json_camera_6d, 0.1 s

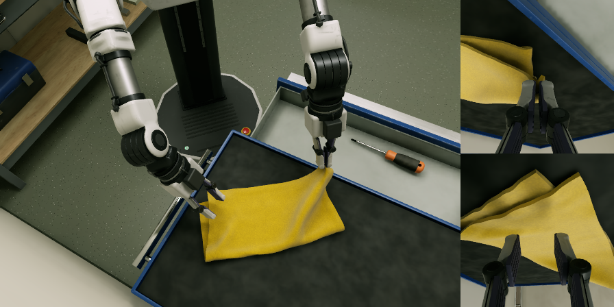R -39 113 792, 55 59 60, 44 -81 40, 34. L 209 15 796, 14 78 61, 97 -22 6, 3. Camera 1766, -5 -48 -88
{"right": {"position": [-0.039, 0.113, 0.792], "rotation": [-0.715, -0.043, 0.698, 0.435, -0.808, 0.396], "gripper": 0.034}, "left": {"position": [0.209, 0.015, 0.796], "rotation": [-0.182, -0.582, 0.792, 0.974, -0.220, 0.062], "gripper": 0.003}}

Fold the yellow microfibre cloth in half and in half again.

{"right": {"position": [-0.042, 0.102, 0.795], "rotation": [-0.614, -0.310, 0.726, 0.692, -0.654, 0.306], "gripper": 0.034}, "left": {"position": [0.209, 0.015, 0.796], "rotation": [-0.183, -0.582, 0.792, 0.973, -0.220, 0.063], "gripper": 0.000}}
